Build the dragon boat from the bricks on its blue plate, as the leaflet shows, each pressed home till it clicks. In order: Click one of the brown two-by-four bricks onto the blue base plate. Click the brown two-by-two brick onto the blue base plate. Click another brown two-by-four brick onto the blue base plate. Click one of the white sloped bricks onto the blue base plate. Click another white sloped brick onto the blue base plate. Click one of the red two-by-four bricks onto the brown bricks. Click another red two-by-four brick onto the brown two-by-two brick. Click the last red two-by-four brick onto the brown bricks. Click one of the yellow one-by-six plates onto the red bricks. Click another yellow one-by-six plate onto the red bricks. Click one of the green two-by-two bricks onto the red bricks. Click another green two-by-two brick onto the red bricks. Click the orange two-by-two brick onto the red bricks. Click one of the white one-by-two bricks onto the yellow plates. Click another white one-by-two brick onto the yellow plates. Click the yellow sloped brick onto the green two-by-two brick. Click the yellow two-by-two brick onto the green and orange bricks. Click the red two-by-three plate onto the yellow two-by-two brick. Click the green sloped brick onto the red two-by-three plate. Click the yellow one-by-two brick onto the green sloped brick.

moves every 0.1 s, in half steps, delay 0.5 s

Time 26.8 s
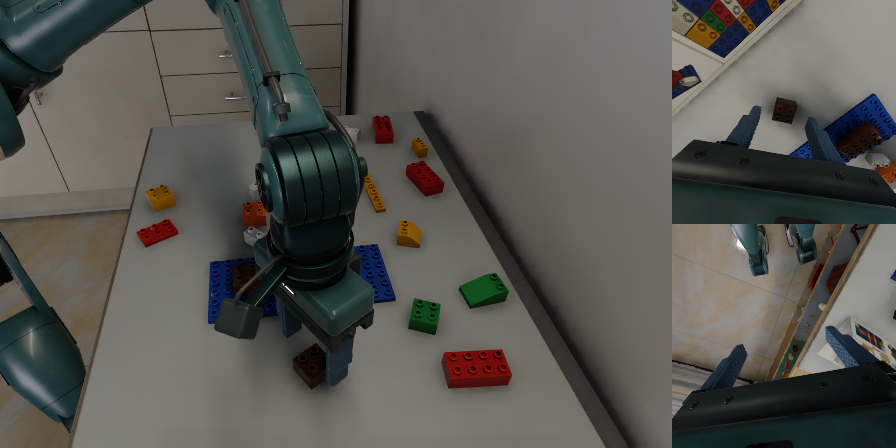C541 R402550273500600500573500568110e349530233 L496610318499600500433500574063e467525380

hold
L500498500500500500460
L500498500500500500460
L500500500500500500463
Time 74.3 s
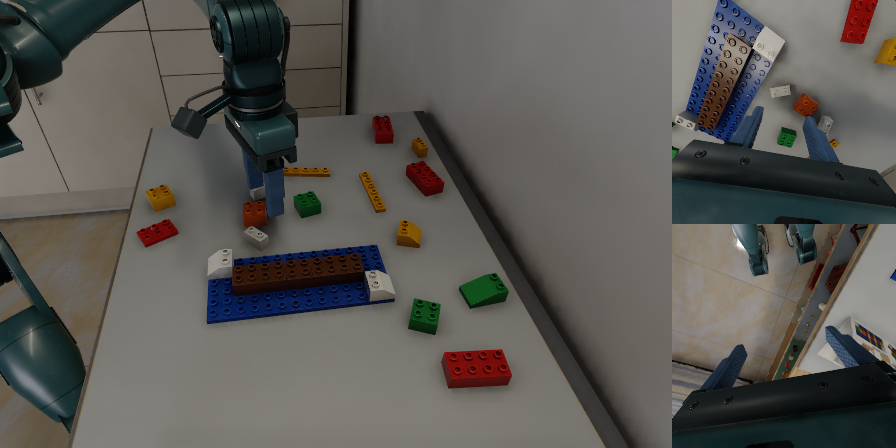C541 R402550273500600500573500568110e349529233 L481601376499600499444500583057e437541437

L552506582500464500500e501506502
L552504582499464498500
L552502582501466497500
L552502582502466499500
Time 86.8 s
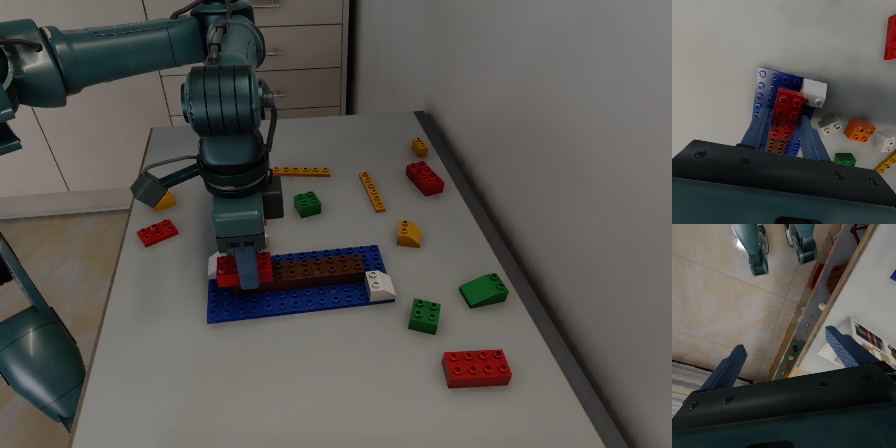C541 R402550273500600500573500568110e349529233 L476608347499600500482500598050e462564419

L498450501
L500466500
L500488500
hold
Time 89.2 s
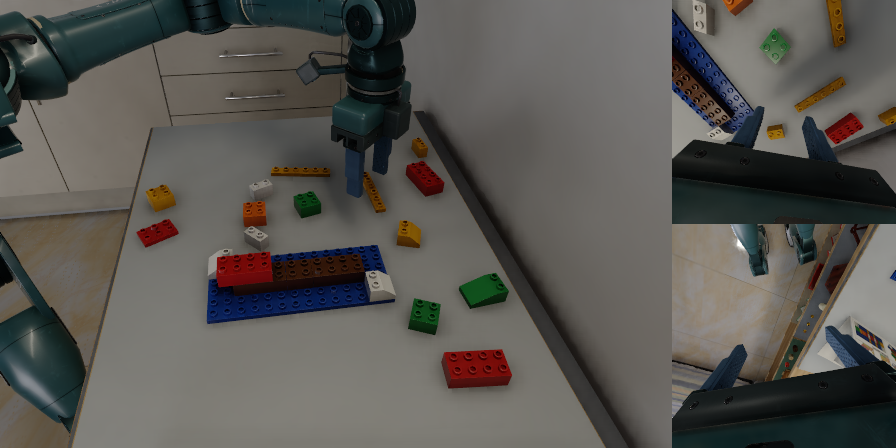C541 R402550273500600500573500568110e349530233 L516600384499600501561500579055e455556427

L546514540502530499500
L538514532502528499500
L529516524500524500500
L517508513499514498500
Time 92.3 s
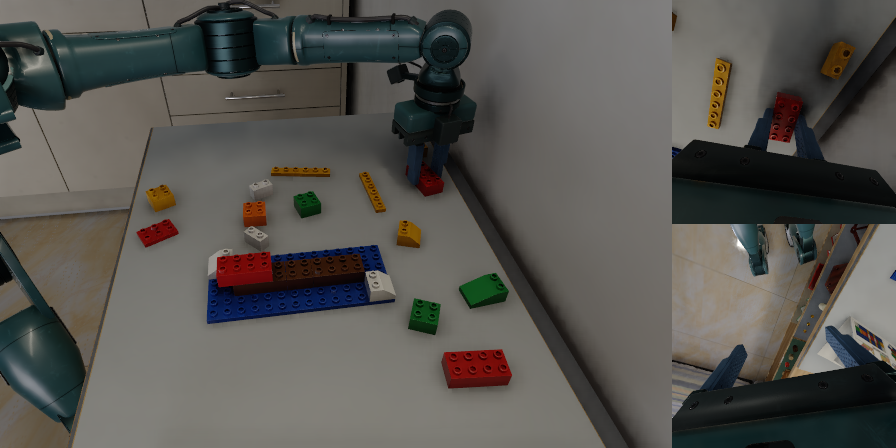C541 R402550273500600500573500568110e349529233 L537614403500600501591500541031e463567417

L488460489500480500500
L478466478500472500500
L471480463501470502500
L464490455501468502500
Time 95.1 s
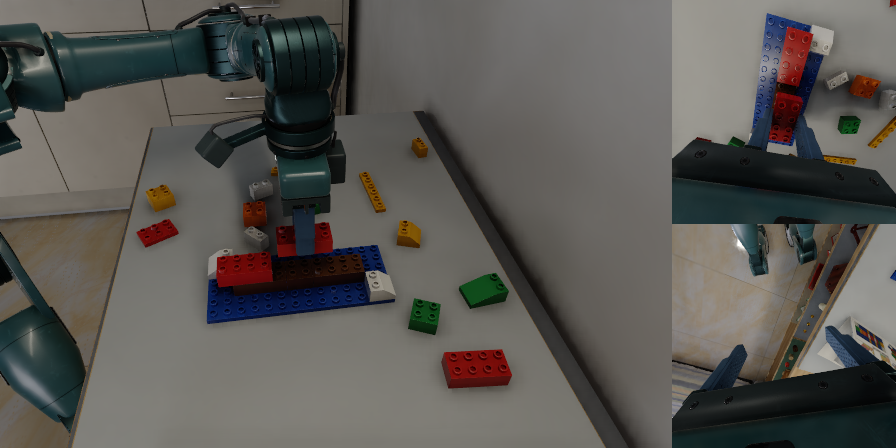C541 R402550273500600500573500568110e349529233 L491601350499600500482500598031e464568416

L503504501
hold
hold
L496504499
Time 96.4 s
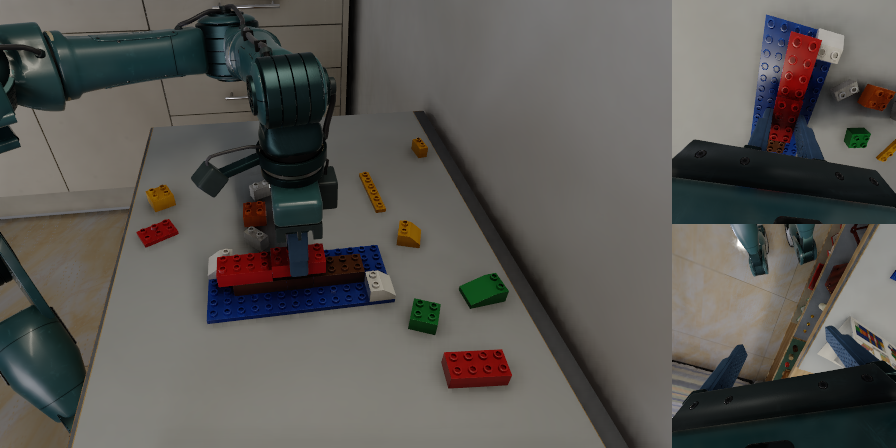C541 R402550273500600500573500568110e349529233 L490607349499600500482499598031e463568417

L500514500
L500520500
L500524500
L498526501
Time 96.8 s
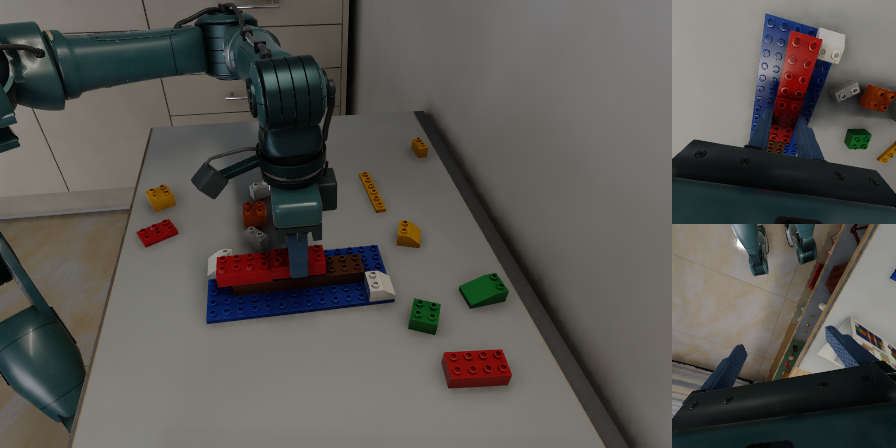C541 R402550273500600500573500568110e349529233 L490607349500600500481500598031e463567417

L498526501
hold
hold
L500514500
L498508501
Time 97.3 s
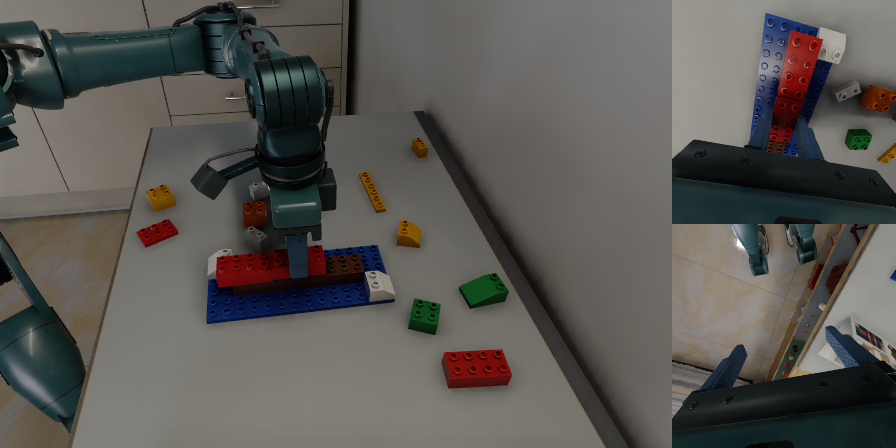C541 R402550273500600500573500568110e349529233 L490608349500600500481500598031e463567418

L498502501
L498496501
hold
L500496500
hold
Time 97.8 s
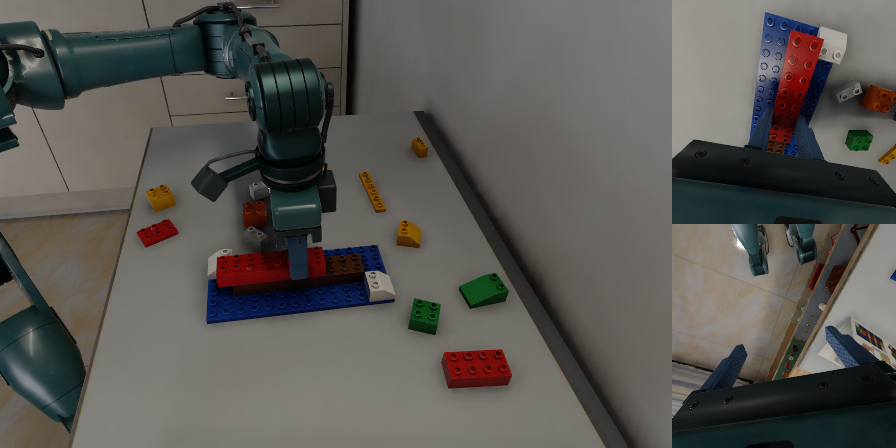C541 R402550273500600500573500568110e349529233 L490608349500600500481500598031e463568418

hold
L500502500
L500506500500500500521
L500506500
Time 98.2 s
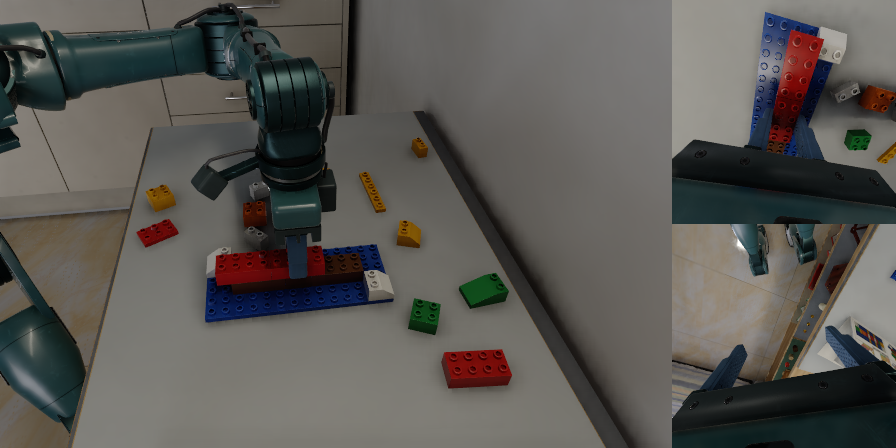C541 R402550273500600500573500568110e349529233 L490608349499600500482499598031e463568417

hold
hold
L500498500
L500484500
L500468500
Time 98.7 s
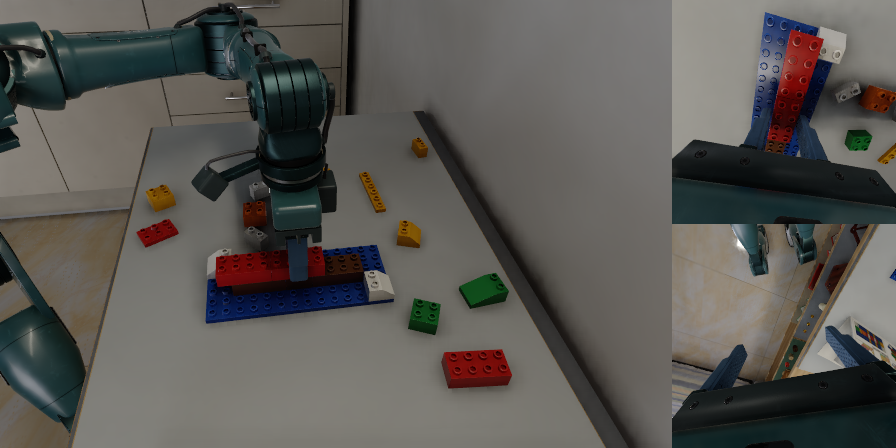C541 R402550273500600500573500568110e349529233 L490608349499600500482499598046e463568417

L500454500e508496491
L500452500
L501468502
L500488500
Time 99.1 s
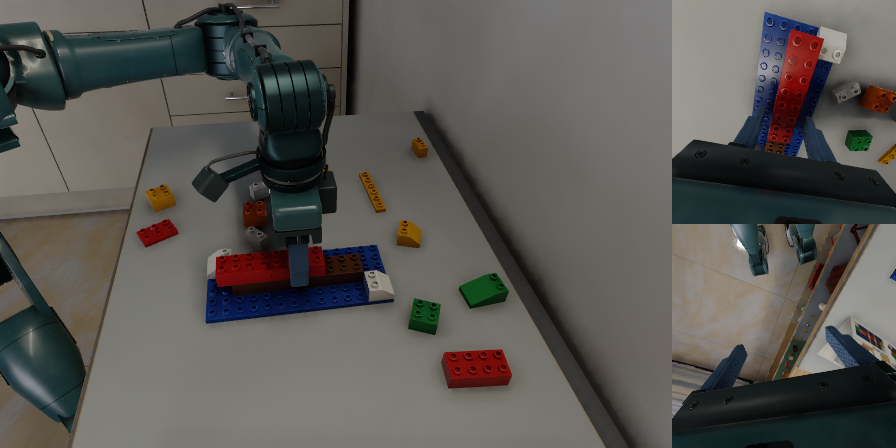C541 R402550273500600500573500568110e349529233 L490607349499600500482499598052e463568417

hold
hold
L518502490500500500505
L536504480500502500500
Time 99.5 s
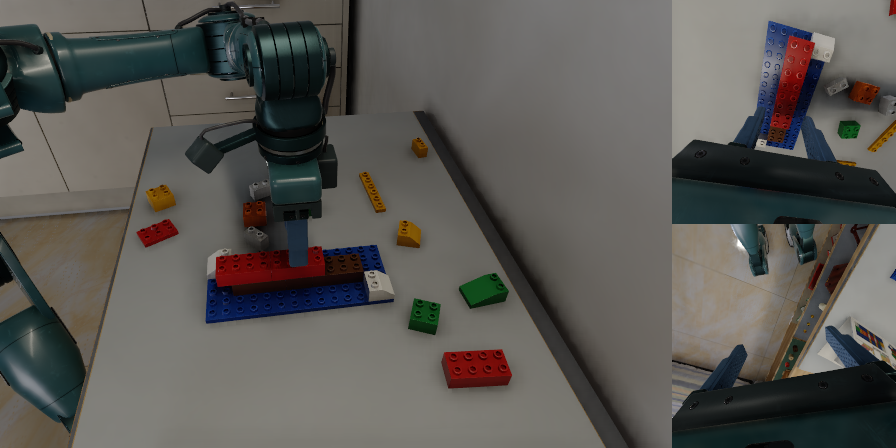C541 R402550273500600500573500568110e349530233 L490599349499600500482500598052e464567415

L553506468500504500500e526522450
L564508463e528512443
L572508456499504498500e528500438
L579508451499504498500e528496432
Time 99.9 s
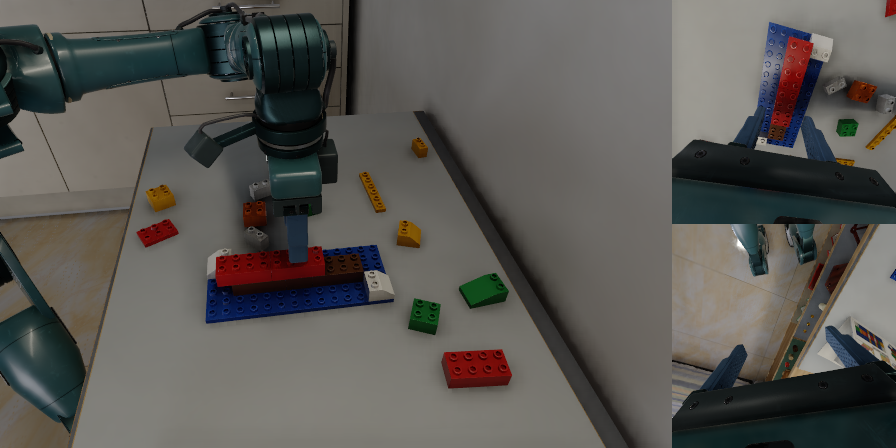C541 R402550274500600500573500568110e349530233 L491598349499600500482499598055e465568414

L588506448499504498500
L590508446499504498500
L587510444499506498500
L581512446
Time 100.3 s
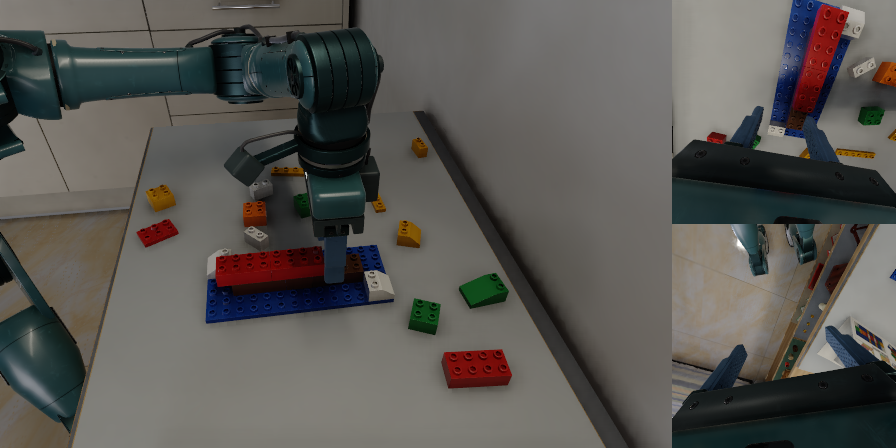C541 R402550273500600500573500568110e349529233 L503600341499600500484499599057e470572402

L572516449499504498500
L564518452499504498500
L554518459501504497500
L543512469
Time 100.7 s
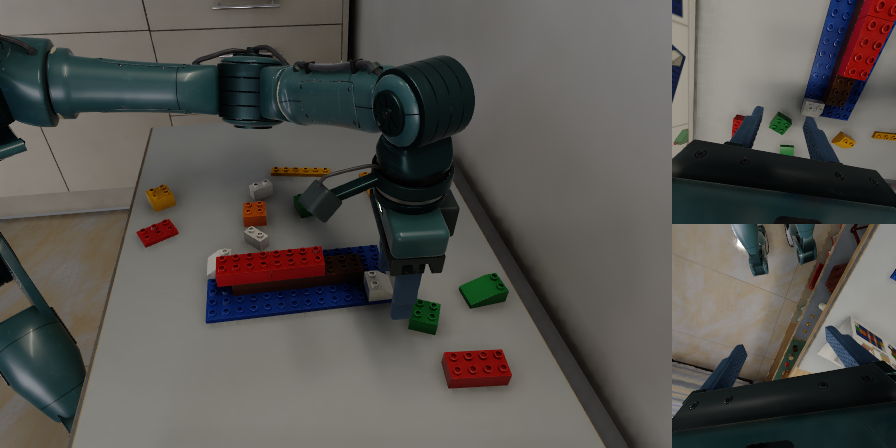C541 R402550273500600500573500568110e349530233 L521601330499600500487500599057e476571384

L526506483499502498500
L511502494
hold
hold
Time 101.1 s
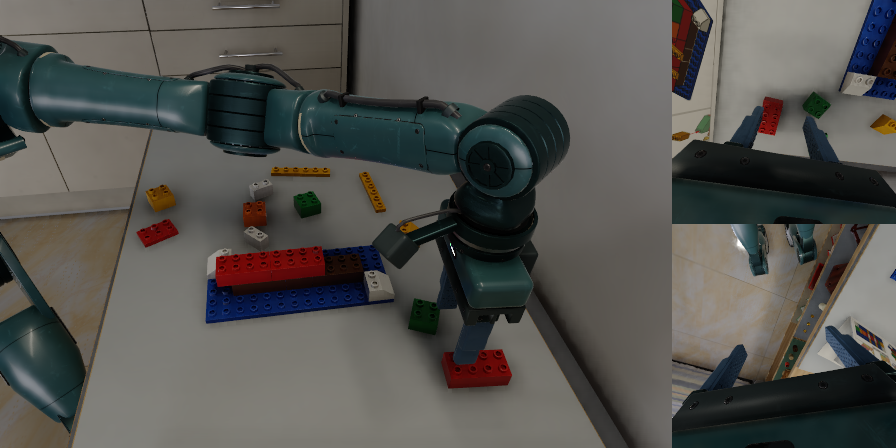C541 R402550273500600500573500568110e349530233 L534605320498600500490499599057e476567363

L500506500
L497514499
L497520499
L498524501500498500500
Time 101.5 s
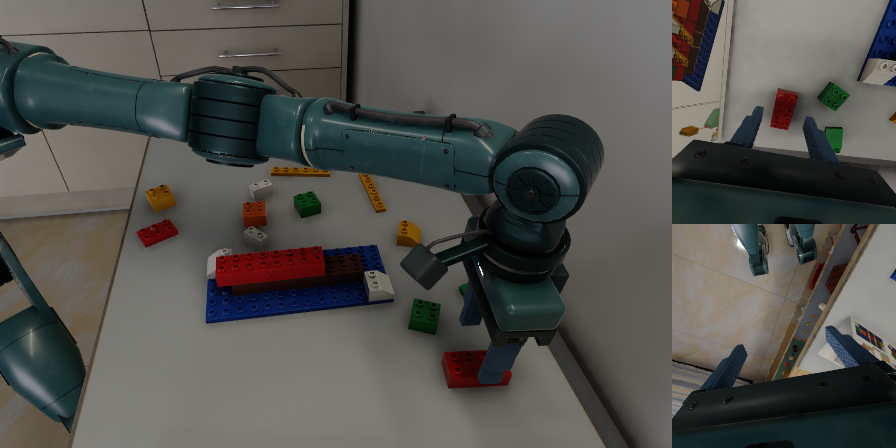C541 R402550273500600500573500568110e349530233 L538605318499600500491500600057e475564357

L498526501
L498528501
L500524500
L500518500
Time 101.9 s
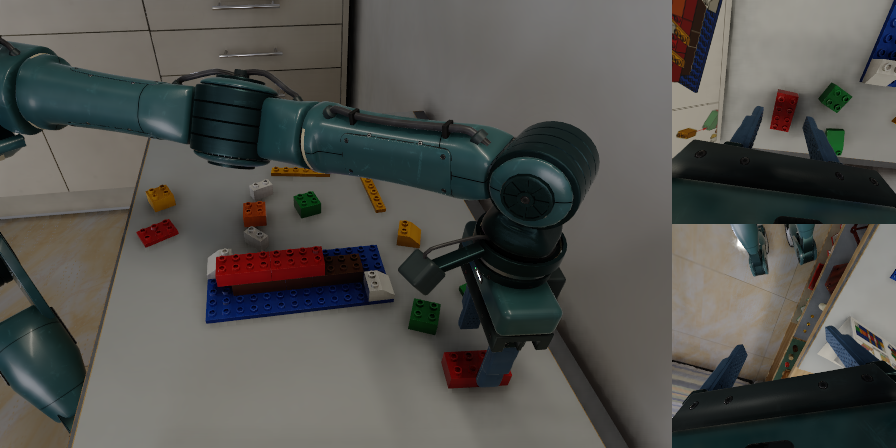C541 R402550273500600500573500568110e349530233 L537608318499600500491500600057e475566358

hold
hold
L502500499500500500465
hold
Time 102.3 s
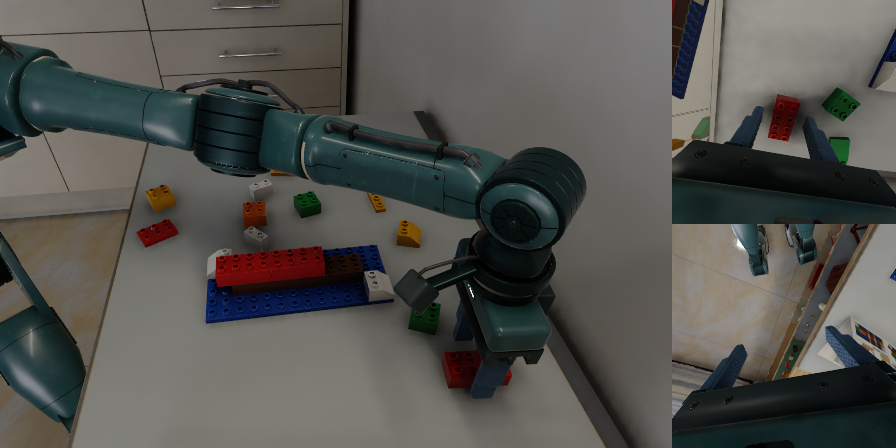C541 R402550273500600500573500568110e349530233 L537613318499600500490500599057e475569359

L500500500
hold
hold
hold
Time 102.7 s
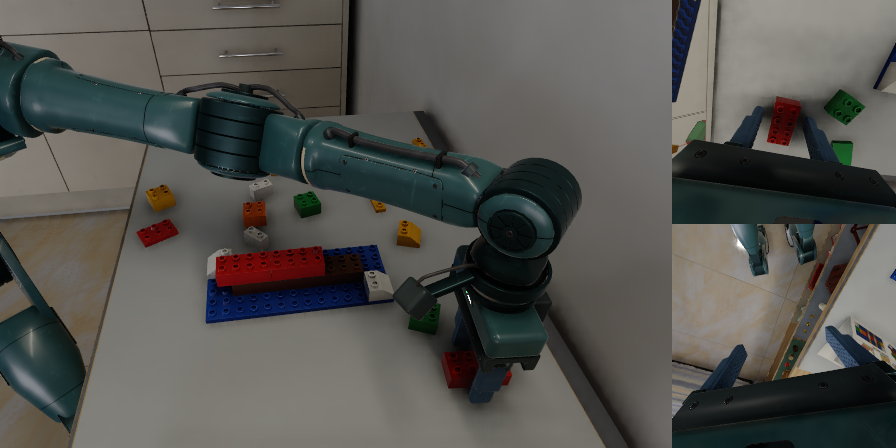C541 R402550273500600500573500568110e349530233 L537614318499600500490500599055e475569359

hold
hold
L500486500
L500468500
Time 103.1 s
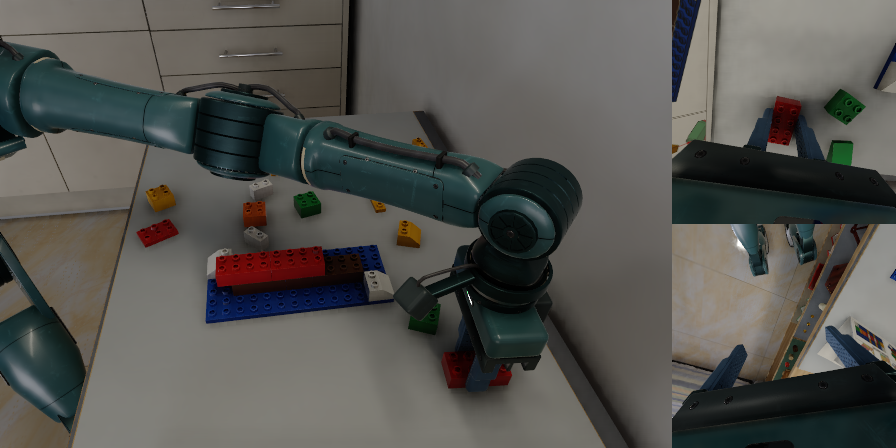C541 R402550273500600500573500568110e349530233 L537614318499600500490500599031e475569359

L500452500
L497446503500498500500
L484450516e504488539
L467460534500496500500
L453478551500496500500
L446488562501496502500
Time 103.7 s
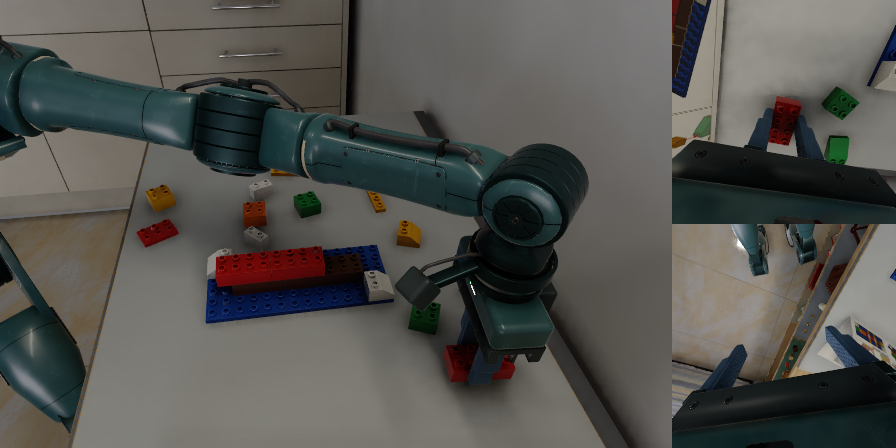C541 R402550273500600500573500568110e349530233 L537609318499600500490500599031e475567358

L441492565501496502500e492516604
L438492567501494502500e486500606
L434496563
L436498561501496502500
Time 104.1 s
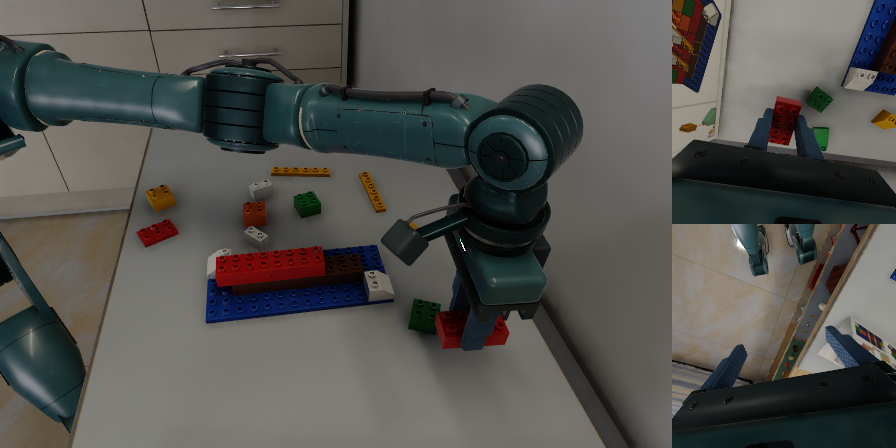C541 R402550273500600500573500568110e349530233 L531600324500600500487500599031e477567371

L439496558501496502500
L445498556499496503500
L453506549499496503500
L463518541
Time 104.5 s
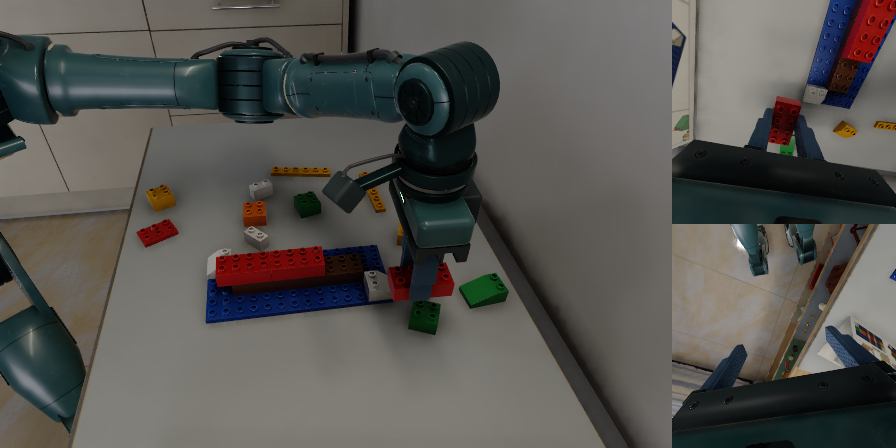C541 R402550273500600500573500568110e349530233 L519599337500600500484500599031e474569392

L478528524
L490532509
L498526501
L502516499
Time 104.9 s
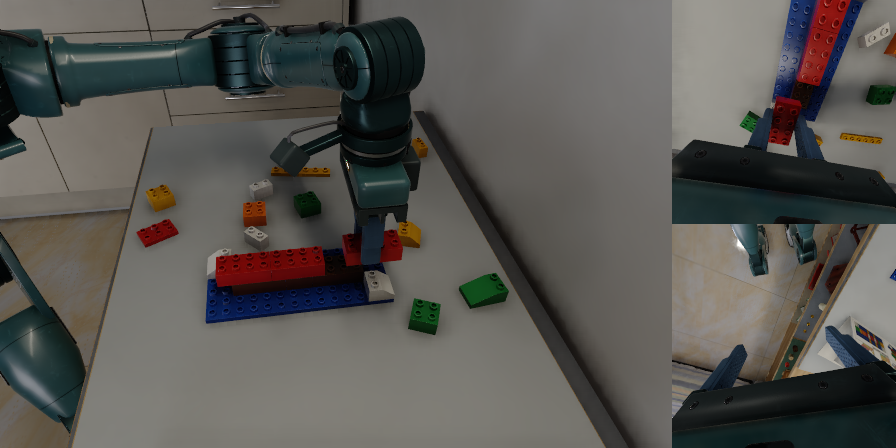C541 R402550273500600500573500568110e349529233 L508599349500600500481500598031e468567408

L502510499
hold
L499502498
hold
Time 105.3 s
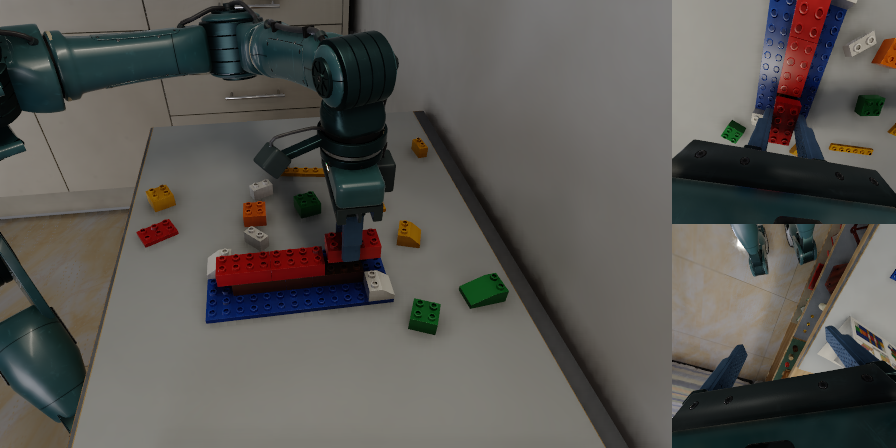C541 R402550273500600500573500568110e349529233 L505604352499600500481500598031e465566413

L500500500
hold
hold
L498502501
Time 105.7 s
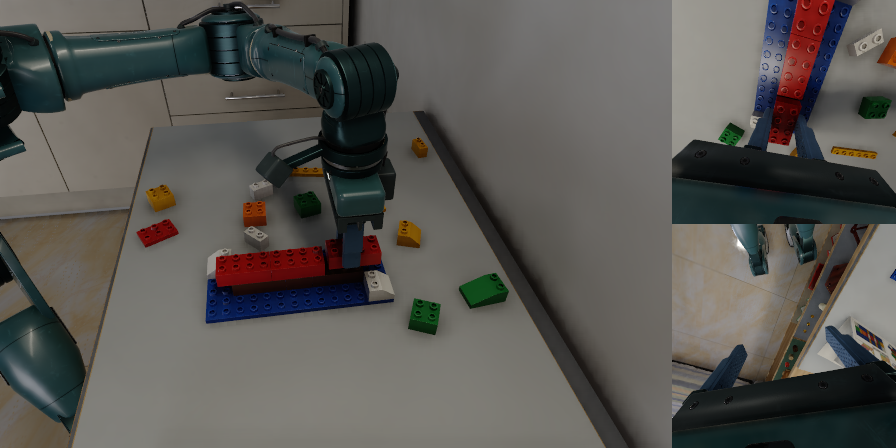C541 R402550273500600500573500568110e349529233 L505606352499600500481500598031e465566413

L494504500
hold
L497502499
L500504500
L500508500
L500508500
L500508500500502500500
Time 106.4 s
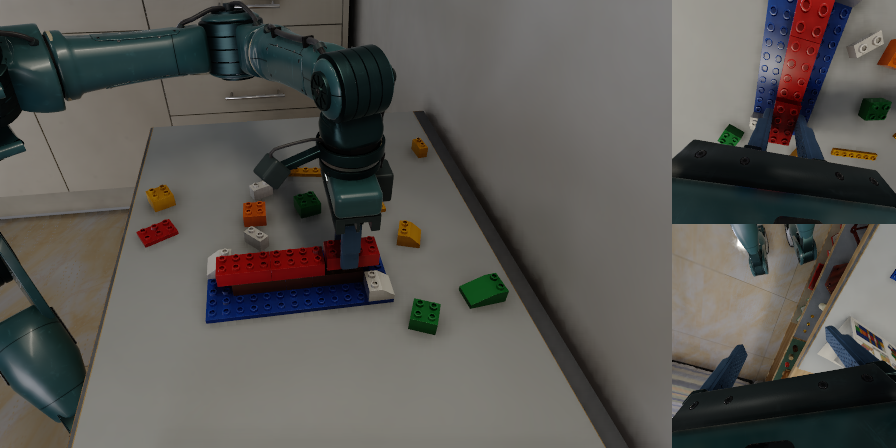C541 R402550273500600500573500568110e349529233 L504606352499600500481500598031e465566414

hold
hold
L500504500
L498498501
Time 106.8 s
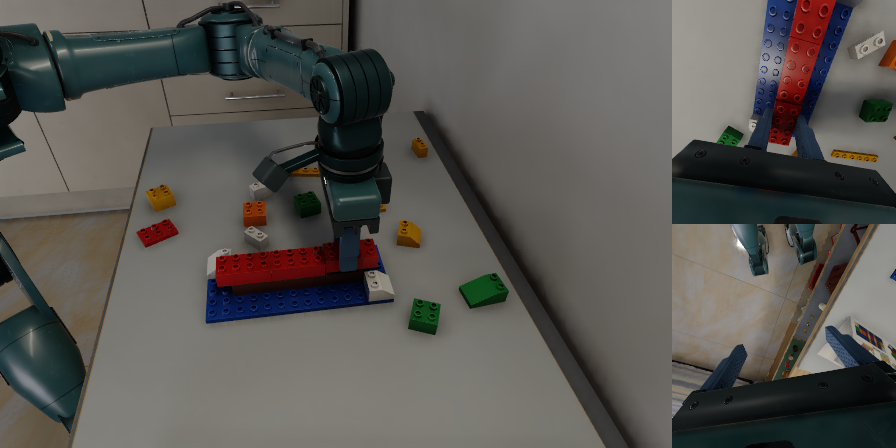C541 R402550273500600500573500568110e349529233 L504607352499600500481500598031e465566414

L498500501
L498502501
L500506500
L501508502
hold
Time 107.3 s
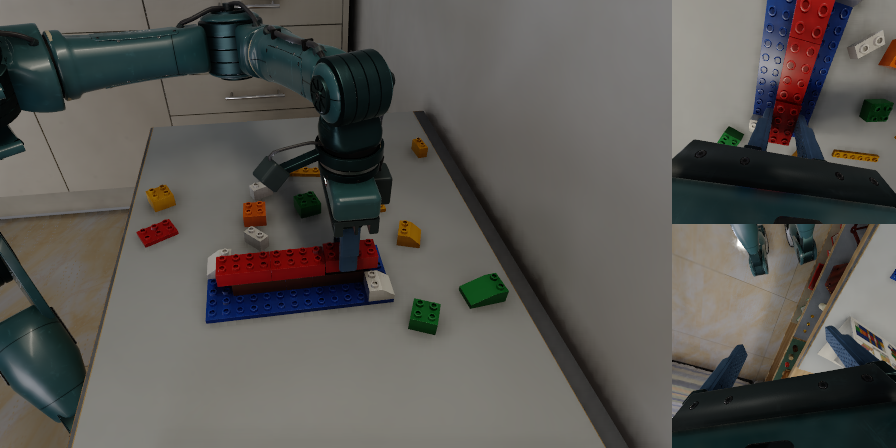C541 R402550273500600500573500568110e349530233 L504607352499600500482500598031e465566414

hold
hold
L500512500
L500516500
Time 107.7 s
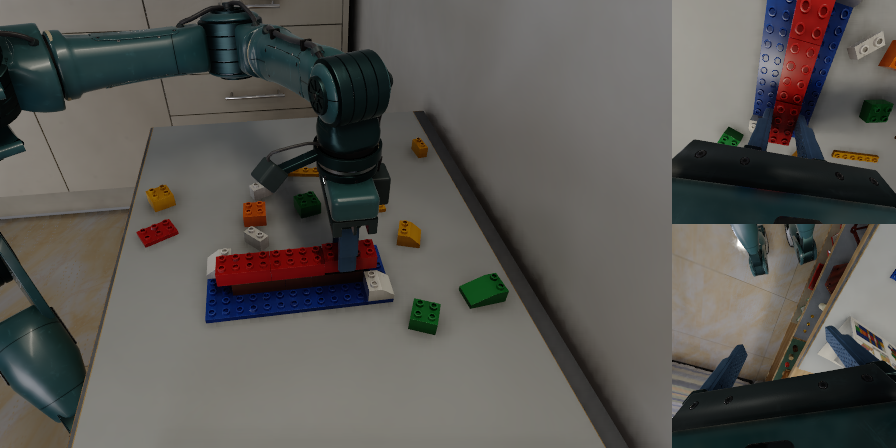C541 R402550273500600500573500568110e349529233 L504607352499600500482500598031e465566414

L500520500
L500524500
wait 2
L500512500
L500504500
L500498500
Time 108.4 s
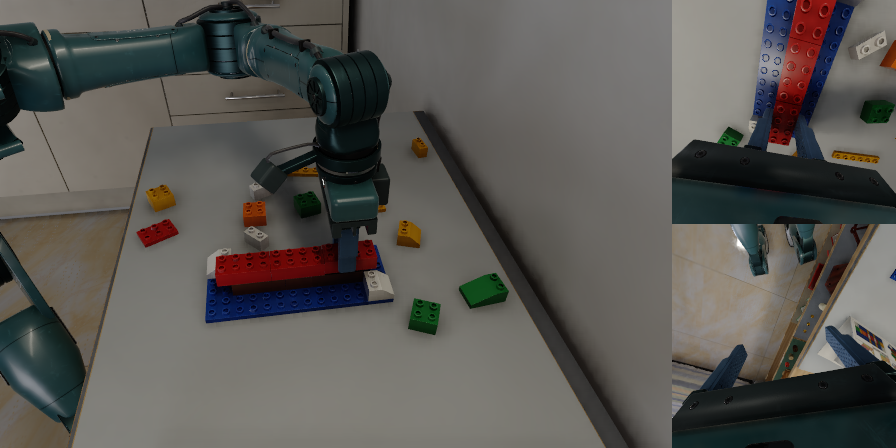C541 R402550273500600500573500568110e349529233 L504608352500600500482500598031e465566414

L500494500
L500492500
hold
hold
hold
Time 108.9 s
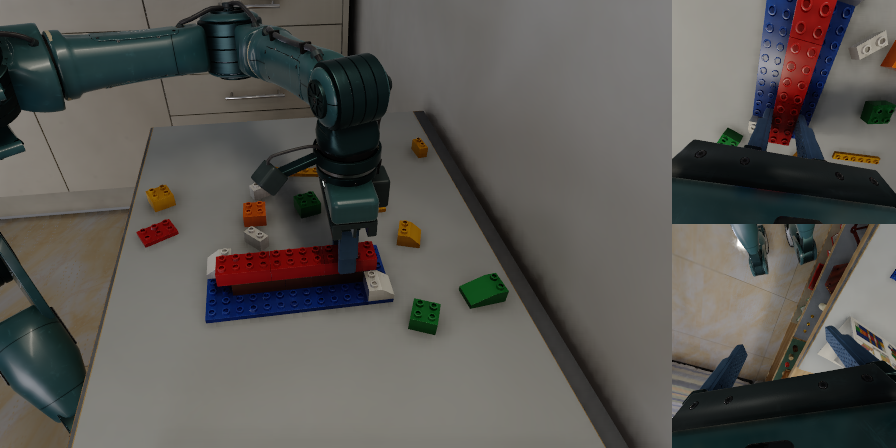C541 R402550273500600500573500568110e349530233 L504608352500600500482500598031e465566414

L500504500
L500508500500500500521
hold
hold
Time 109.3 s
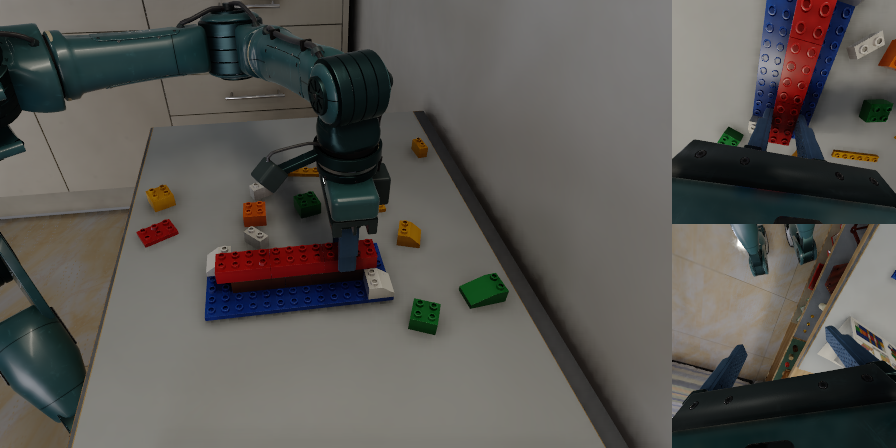C541 R402550273500600500573500568110e349529233 L504607352499600500482500598031e465566414

hold
L501498502
L501486502
L500468500
L499454498
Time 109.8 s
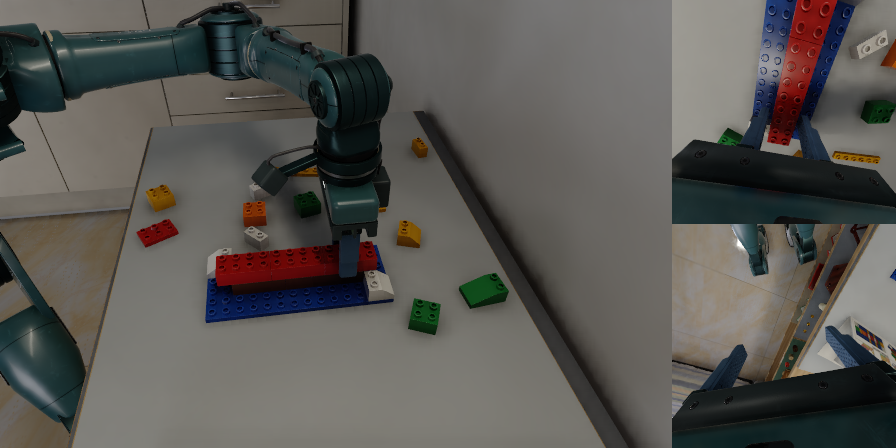C541 R402550273500600500573500568110e349529233 L504608352500600500482500598050e465566414

L499452498
L500468500
L500488500
hold
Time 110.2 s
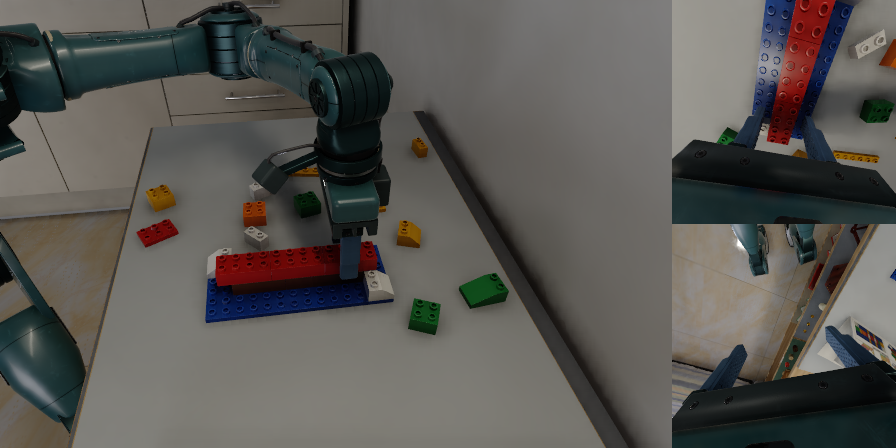C541 R402550273500600500573500568110e349529233 L504606352500600500482500598052e465566414

L500500500
L501500504500500500540
L504500520500498500540
L509500541500496500540
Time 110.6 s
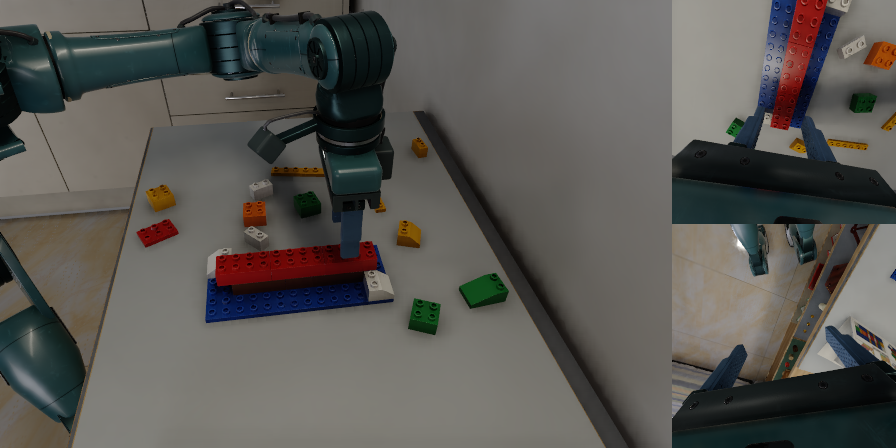C541 R402550273500600500573500568110e349529233 L504598352500600500482500598052e466566412

L513500561500496500540
L520502575500496500536
L525504589
L527504596500496500500
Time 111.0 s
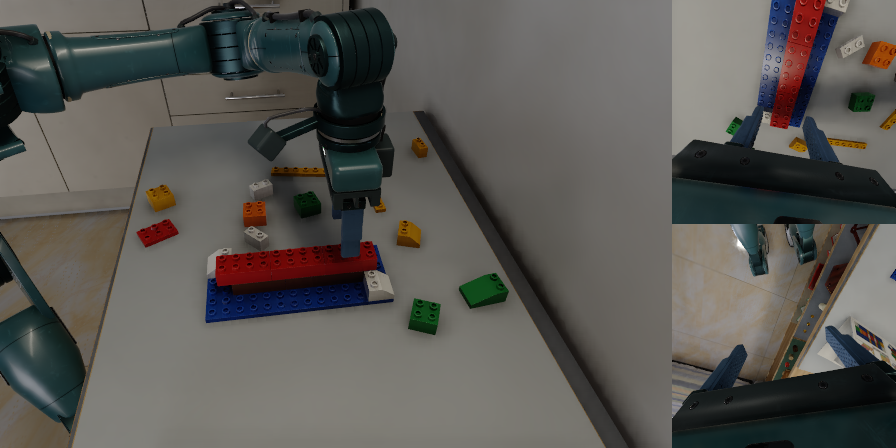C541 R402550273500600500573500568110e349529233 L504598353499600500482500598065e466565413

L528504600500496500500
L527508596500496500500e469484533
L521520586500496500500
L518532574500496500500
